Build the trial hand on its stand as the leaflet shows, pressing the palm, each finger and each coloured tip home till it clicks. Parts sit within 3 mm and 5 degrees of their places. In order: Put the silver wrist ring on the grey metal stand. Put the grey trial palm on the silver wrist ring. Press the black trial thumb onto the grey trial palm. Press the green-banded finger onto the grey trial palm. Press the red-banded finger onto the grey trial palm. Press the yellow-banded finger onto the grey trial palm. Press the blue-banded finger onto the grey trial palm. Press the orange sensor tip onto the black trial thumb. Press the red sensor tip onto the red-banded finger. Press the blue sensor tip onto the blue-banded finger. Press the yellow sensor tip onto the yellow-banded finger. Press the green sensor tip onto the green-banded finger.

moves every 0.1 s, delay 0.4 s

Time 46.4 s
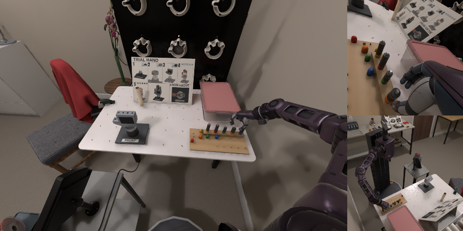C546 R583637358486598489439500579029t513518604i520561605m505560605r492534555l482532550e605564287 E486546

Rt500504500i500496500m500495500
Rt500504500i500496500m500495500
Rt500499500i500496500m500500499
Ri500495500m500500499
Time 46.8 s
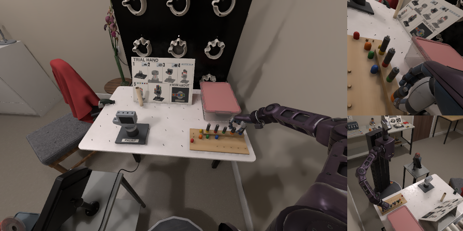C546 R583639358486598489439500579020t513522604i520556605m505554605r492534555l482532550e604565287 E486546

Rt500504499i499500500m500497499
Rt501510498i499499499m500494499r500500499l500500499
Rm500495499r500500497l501500498
Rt501510498i500497499m500495498
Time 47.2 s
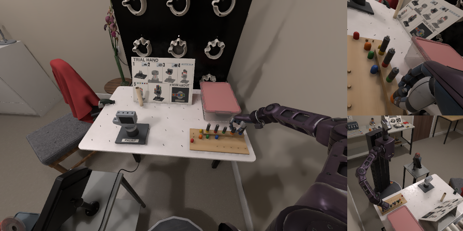C546 R583639358486598489439500579017t513523605i520552605m505552606r492534555l482532550e604565287 E486546

R499491500t500511497i499495499m500493497l501500498e501495499
R498477500r500500498l501500498e504488497
R493464498t500511497r500500498
R484457494500501500500r500500498l500500498
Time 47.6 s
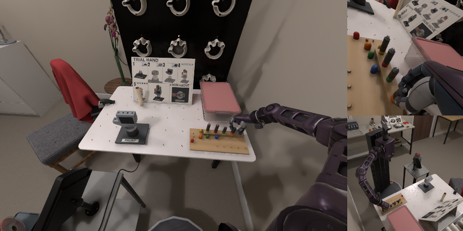C546 R583639358486598489439500579015t513524605i520552605m505551606r492534553l482532549e604565287 E486546

R472457492500502500500t500512497m499492497r500500498l500500498
R461462491500503500500t501513496i499495498m499492496r500500498
R453468491500504500500t501515496i499494498m499491496r500500498l500501498
R450473491500505500500t501516495r500501498
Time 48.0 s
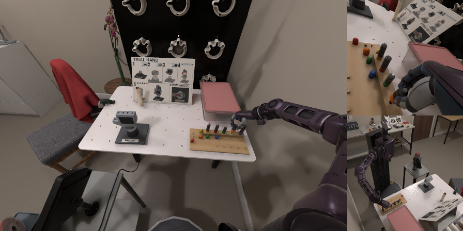C546 R581629357486599490439500579014t513525605i520552605m506551606r492534551l483532547e607559283 E486546

R448476491500505501500
R448478492499504501500l500501499e493490511
R447479494499504501500r499501499e490489517
R446480495500505500500e486486521
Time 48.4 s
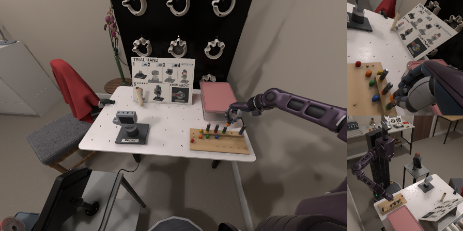C546 R565614354486599491443500582014t513525605i519551605m505551606r492534549l482533544e609555280 E486546

R446481495500505500500
R446482496500505501500
R445484497500504501500
R445485498500504501500
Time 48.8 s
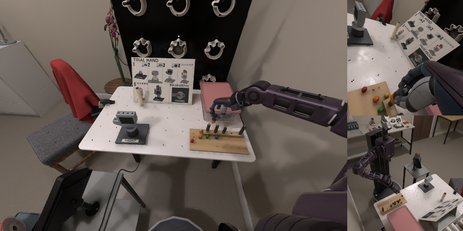C546 R546607351485599491447500585013t513525605i520551605m505551606r492535548l482534543e607553285 E486546

R445486499500505500500t500515495m500491496r500501499l500501500
R445486499500505500500e459483530
R445487500500504500500
R444488501500504501500
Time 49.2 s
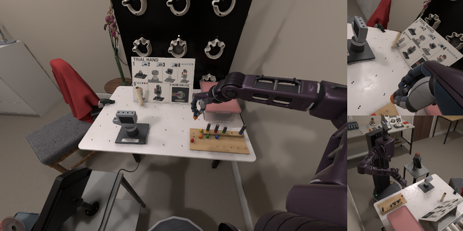C546 R521598349485599492453500588013t513525605i520551605m505551606r491535547l482534543e594545299 E486546

R444489502500505501500t499510497i500496499m500493497
R445490503501505500500t499511497m500492497
R444491504501504500500t499510497m500493497e445492516
R444493505500504500500t500512496m500492496e445491511
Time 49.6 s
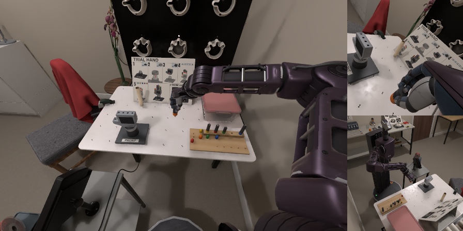C546 R498593349484599493459500591013t513525604i520551605m505551606r491536547l482535543e576539311 E486546

R445494506500504500500t500514496i499495498m499491496
R445496507501505500500t501515495m499490495
R444498509501505501500
R445500510501504501500
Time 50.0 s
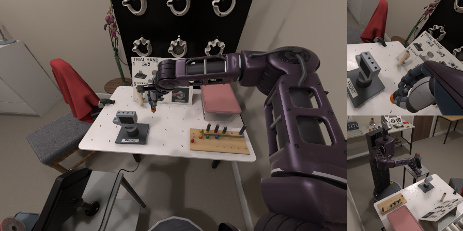C546 R478589350484598494465500594014t512525604i520551605m505551606r491536547l482535543e559537316 E486546

R446506511501504500500t501515496
R447511512501504500500
R454521511501504501500e446532487
R466535509e459544488
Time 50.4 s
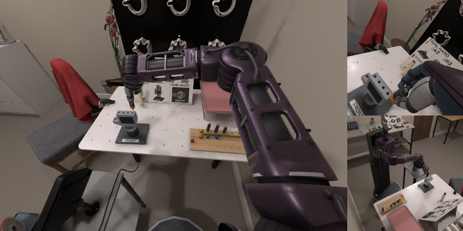C546 R452588354483598494472501596013t512525604i520551605m505551605r491536547l482535543e529538318 E486546

R481543507e474543491
R494542504501501500500e487534494
R500530501e497523497
R501514499t501513496i499496499m500491496e501512499
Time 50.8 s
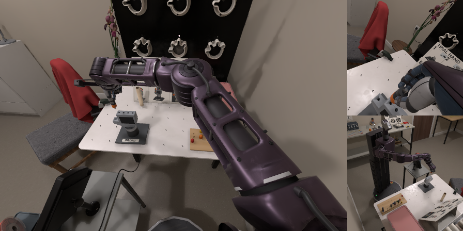C546 R434592358483598495476501597013t512525604i520551605m505551605r491536547l482535543e511545314 E486546

Rt500510497i499497499m500492496
R501500500501500500500
hold
hold
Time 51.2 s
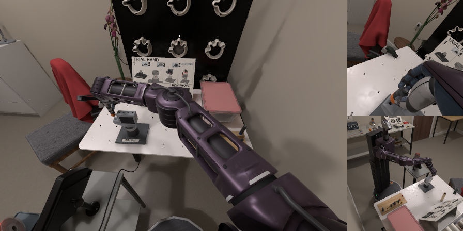C546 R429609360483598496478501597013t512525605i520551605m505551605r491536547l482535543e504561310 E486546

R501500499
R502501499
R502502499500500499500
R501502499
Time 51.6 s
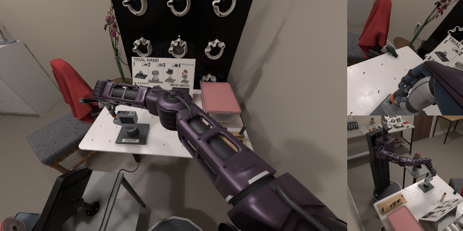C546 R429610360483598496478500598014t512524605i520551605m505551605r491536547l482535543e504561311 E486546

R499503499
R499504499
R500504499
R501504499
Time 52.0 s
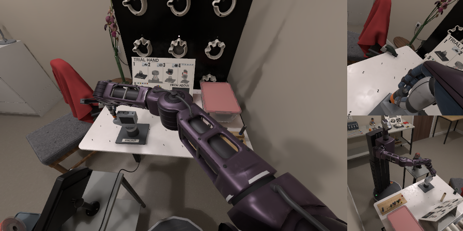C546 R429610360484599496478500598014t512524605i520551605m505551605r491536547l482535543e504561311 E486546

R500503499
hold
R500500499
hold
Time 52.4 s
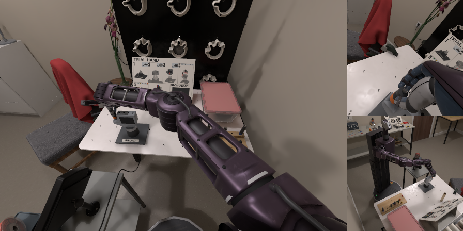C546 R429612360484599496478500597014t512524605i520551605m505551605r491536547l482535543e504563311 E486546

hold
hold
R500503499t501513496m500492496
R500507499t501517495i499495498m500490495
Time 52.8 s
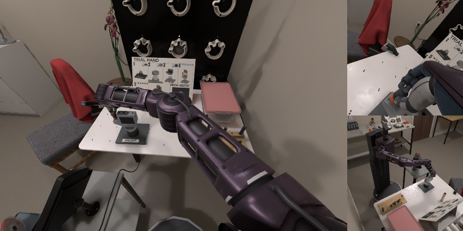C546 R429613360484599496478500597014t512524605i520551605m505551605r491536547l482535543e504563310 E486546

R500509499
R500509499i499494498
R500509499t501518494m499489494
R500510499t501520493i499493498m499487494
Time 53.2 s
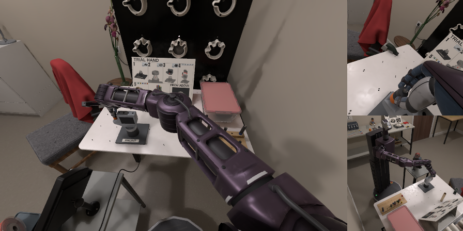C546 R429614360484599496478500597014t512525604i520551605m505551605r491536547l482535543e504563310 E486546

R500510500t502522492i499492498m499486494
R500508500t501523491i499491497m499485493
R500505500t501523492
R501501500t501522492i498491497e501504501
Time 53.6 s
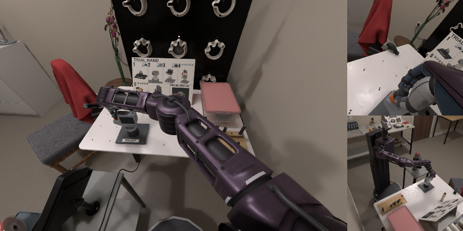C546 R429616361483599497478499597013t513525604i520551605m505551605r491536547l482535543e503565311 E486546

R501498500
R501496500
hold
hold
